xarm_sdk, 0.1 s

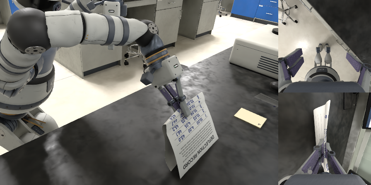R 564 -326 114, 50 -40 -77, 60 -48 64, 2. L 343 -24 185, 0 0 -100, 0 -100 0, 120. Camera 424 -810 471, 3 85 -53, 100 0 6
right.set_servo_cartesian([564.1, -325.6, 114.1, 140.2, 0.1, 51.0])
right.set_gripper_position(12)
left.set_servo_cartesian([342.8, -24.2, 185.4, 180.0, 0.0, 0.0])
left.set_gripper_position(850)

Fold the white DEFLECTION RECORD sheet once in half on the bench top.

right.set_servo_cartesian([546.7, -311.3, 73.9, 135.9, 0.0, 51.5])
right.set_gripper_position(30)
left.set_servo_cartesian([342.8, -24.0, 185.5, 180.0, 0.0, 0.0])
